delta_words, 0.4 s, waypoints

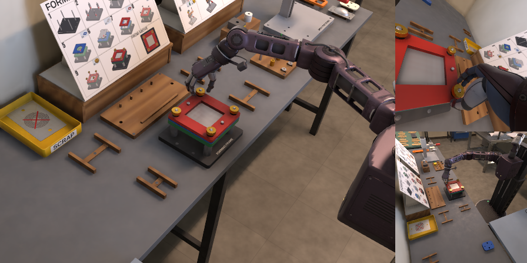R 121 967 1190, 0 100 0, -96 0 -29, 38, tips 12 14 105, 21 64 105, 5 65 105, -8 33 55, -18 33 50. Base. Camera 1080, 8 69 72, 99 -11 0

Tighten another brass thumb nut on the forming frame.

R right 0 tipaway 0 close 15t501506499i499492500m500491500r500500499l500500500 B500500500
